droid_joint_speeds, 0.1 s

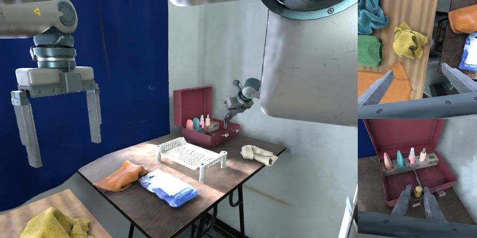R joints -34 41 28 127 15 -70 51, 395 -639 159, 54 -47 -70, -66 -75 0, 31. L joints 77 46 -79 126 -97 96 -101, 483 199 278, 0 0 -100, 0 -100 0, 128. Torso joints 839. Base. Camera 70 454 461, 47 -84 -27, -87 -49 1

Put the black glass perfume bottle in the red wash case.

[0.04, 0.19, 0.10, -0.38, 0.24, 0.24, -0.12, 0.78, 0.00, 0.00, 0.00, 0.00, 0.00, 0.00, 0.00, 0.00, 0.002, 0.000, 0.000, 0.00]
